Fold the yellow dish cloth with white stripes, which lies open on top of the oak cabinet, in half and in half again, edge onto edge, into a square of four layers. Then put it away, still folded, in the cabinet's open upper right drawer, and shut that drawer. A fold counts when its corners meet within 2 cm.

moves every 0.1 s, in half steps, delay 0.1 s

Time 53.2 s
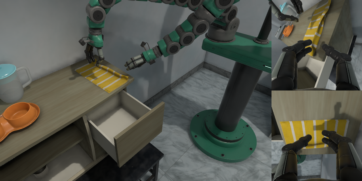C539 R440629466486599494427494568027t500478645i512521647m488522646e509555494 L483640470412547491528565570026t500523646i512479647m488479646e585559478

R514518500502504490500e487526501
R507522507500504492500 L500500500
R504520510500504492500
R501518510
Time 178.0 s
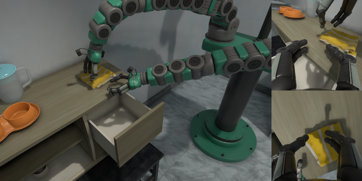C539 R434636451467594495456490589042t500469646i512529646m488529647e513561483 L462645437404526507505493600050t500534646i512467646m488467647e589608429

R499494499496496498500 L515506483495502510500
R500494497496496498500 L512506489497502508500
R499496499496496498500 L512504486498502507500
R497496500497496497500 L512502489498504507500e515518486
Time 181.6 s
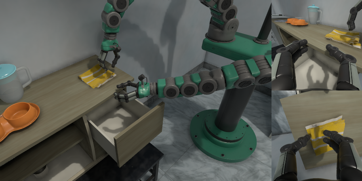C539 R456637468487598488426482436034t500474645i512525647m488525647e518542501 L470646429401512509509501600050t500534646i512467646m488467647e600619419

R504538502
R503534503
R503524503
hold
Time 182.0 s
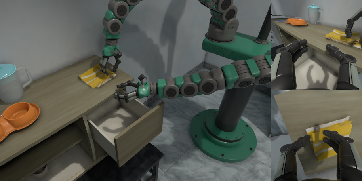C539 R457645469487598488426483436034t500474645i512525647m488525647e517545500 L470646429401512509509501600050t500534646i512467646m488467647e600619419

R500502500
R500500500
hold
Rt500502500i500497500m500497500
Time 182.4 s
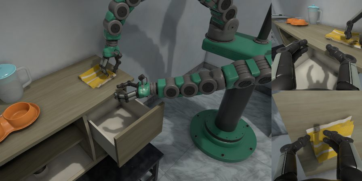C539 R457645469487598488426482436034t500474645i512525647m488525647e517546500 L470646429401512509509501600050t500534646i512467646m488467647e600619419

Rt500505500i500495500m500495500
Ri500495500m500495500
Rt500505500i500495500m500495500
Rt500505500i500495500m500495500
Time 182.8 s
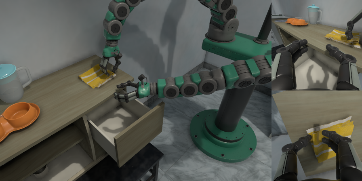C539 R457645469487598488426482436025t500478645i512521647m488521647e517546500 L470646429401512509509501600050t500534646i512467646m488467647e600619419

Rt500505500i500495500m500495500
Rt500505500i500495500m500495500
Rt500505500i500495500m500495500
Rt500505500i500495500m500495500
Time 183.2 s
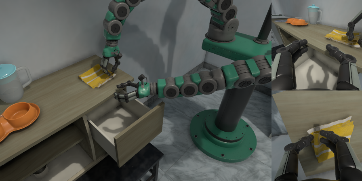C539 R457645469487598488426482436014t500484645i512515647m488515647e517546500 L470646429401512509509501600050t500534646i512467646m488467647e600619419

Rt500505500i500495500m500495500
Rt500505500i500495500m500495500
Rt500505500i500494500m500495500
Rt500505500i500494500m500494500
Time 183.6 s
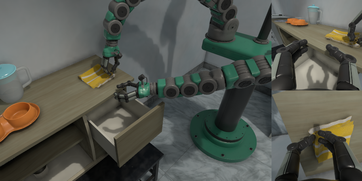C539 R457645469487598488426482436003t500490645i512510647m488510647e517546500 L470646429401512509509501600050t500534646i512467646m488467647e600619419

Rt500505500i500494500m500494500
Rt500505500i500494500m500494500
Rt500506499i500493499m500494499
Rt500504498i500495498m500496498
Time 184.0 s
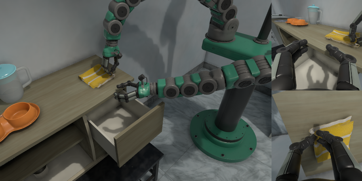C539 R457645469487598488426482436000t500492647i512506648m488506648e517546500 L470646429401512509509501600050t500534646i512467646m488467647e600619419

Rt500510495i500492496m500492496
Rt500514494i500489495m500489495
Rt500515493i500488494m500488494
Ri500488495m500488495
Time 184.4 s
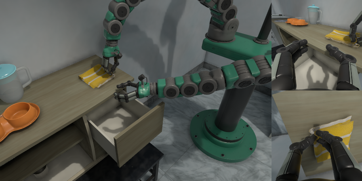C539 R457645469487598488426482436000t500492647i512505648m488505648e517546500 L470646429401512509509501600050t500534646i512467646m488467647e600619419

hold
hold
R500494500
R500488500
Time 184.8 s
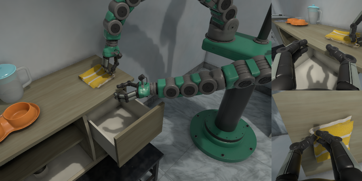C539 R457645469487598488426482436000t500492647i512505648m488505648e517546500 L470646429401512509509501600050t500534646i512467646m488467647e600619419

R500480500
R500478500
R500482500
R500488500
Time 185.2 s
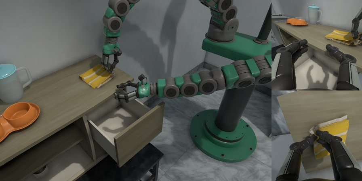C539 R457641469487598488426482436000t500492647i512505648m488505648e518544501 L470646429401512509509501600050t500534646i512467646m488467647e599619419

hold
hold
hold
R504500499
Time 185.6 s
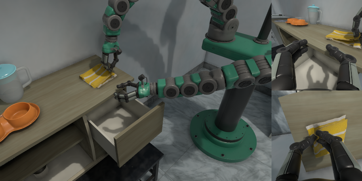C539 R457640469487598488426482436000t500492647i512505648m488505648e518543501 L470646429401512509509501600050t500534646i512467646m488467647e600619419

R507498499
R511498498
R514498495
R514496495
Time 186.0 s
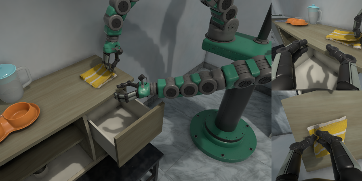C539 R459640468487598488426482436000t500492647i512505648m488505648e519542500 L470646429401512509509501600050t500534646i512467646m488467647e599619419

R513496496
R509496497
R506496497
hold
